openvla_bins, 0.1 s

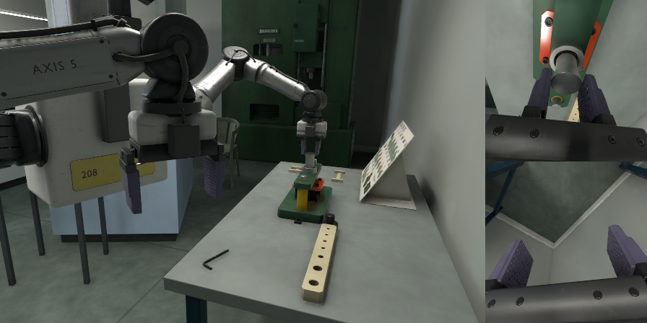R -85 40 430, -1 97 26, 87 -12 48, 94. L 238 -38 1180, -2 97 26, 94 10 -32, 35. Base. Camera 1288, 1 -97 -26

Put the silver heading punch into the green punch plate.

128 128 128 128 128 128 255 128 130 128 128 128 128 1 128 128 128
